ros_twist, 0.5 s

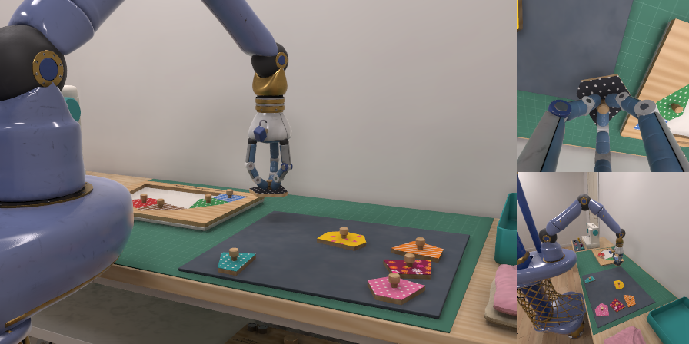R 568 -117 82, 0 0 -100, 28 96 0, 10, tips 0 -12 146, 11 6 146, -13 7 146. Base. Camera -479 -627 346, 87 45 -20, 46 -89 -1

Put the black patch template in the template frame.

twist: {linear: {x: -0.004, y: 0.065, z: 0.006}, angular: {x: 0.00, y: 0.00, z: -0.69}}
gripper: {position: 0.000}
thumb: {thumb_x: 0.000, thumb_y: 0.000, thumb_z: 0.000}
index: {index_x: 0.000, index_y: 0.000, index_z: 0.000}
middle: {middle_x: 0.000, middle_y: 0.000, middle_z: 0.000}
cmd_vel: {linear: {x: 0.000, y: 0.000}, angular: {z: 0.000}}
